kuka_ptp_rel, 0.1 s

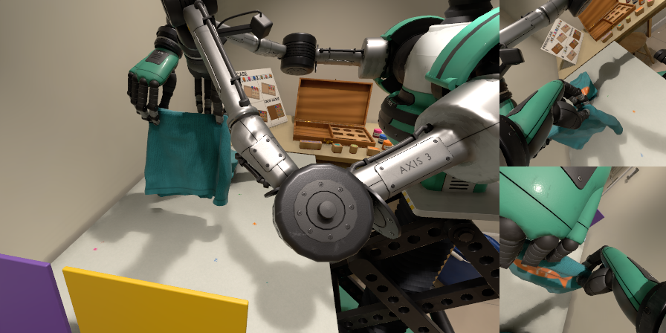R joints 94 2 -66 50 90 -72 -44, 613 99 263, 14 -2 -99, 9 100 0, 3, tips 16 42 122, 19 60 126, 4 58 125, -13 53 122, -28 55 109. L joints 63 30 -29 101 85 -101 -31, 475 94 276, -1 1 -100, -8 100 1, 2, tips 17 -41 123, 26 -58 125, 5 -58 126, -13 -52 122, -28 -53 109. Torso joints 236. Base. Camera 307 592 438, 17 -87 -47, -98 -22 5

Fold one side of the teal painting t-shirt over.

R: GRIP(0.0)
L: GRIP(0.0)
